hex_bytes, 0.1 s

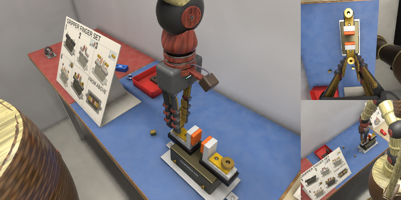R 39 403 373, 0 100 0, -77 0 -64, 25. Camera 554, -6 66 75, 100 9 0

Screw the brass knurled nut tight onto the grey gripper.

7FC7FF823800800800E5A
